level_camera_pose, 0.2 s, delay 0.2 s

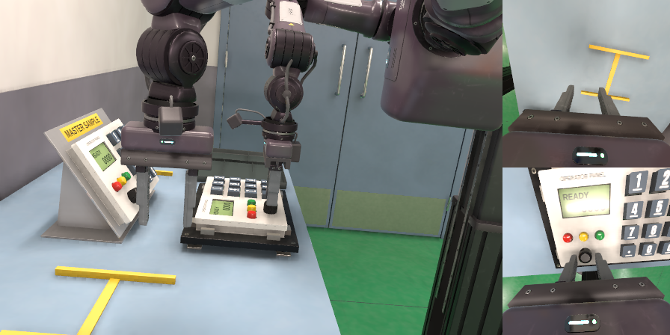R 68 286 814, 0 100 0, -1 0 100, 34. L -93 228 533, 0 100 0, -100 0 -9, 46. Base. Camera 378, 3 27 96, 100 -9 0
R517571453500600500499500600034 L477557383500600500400500491046 B500500500

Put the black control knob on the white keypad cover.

R516561462500600500499500600060
